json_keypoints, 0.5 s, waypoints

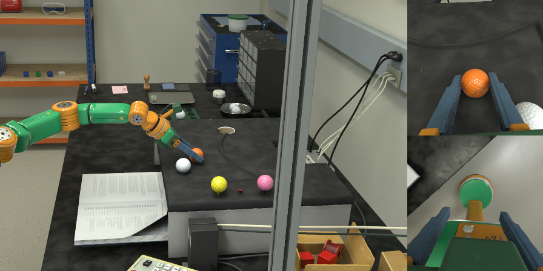R 227 28 179, 0 0 -100, 0 -100 0, 80. L 331 668 21, 47 60 -64, 79 -62 0, 41. Camera 1220 -533 702, -54 75 -38, 80 60 3
{"right": {"points": [227.3, 28.2, 299.2, 227.0, 78.0, 179.2, 227.1, -22.0, 179.3]}, "left": {"points": [274.4, 595.8, 98.0, 355.6, 649.4, 21.3, 307.2, 687.3, 21.2]}}

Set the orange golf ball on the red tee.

{"right": {"points": [227.1, 28.3, 299.2, 227.0, 78.2, 179.2, 227.0, -21.8, 179.3]}, "left": {"points": [274.8, 595.6, 105.8, 354.4, 650.3, 29.0, 309.0, 685.9, 28.9]}}
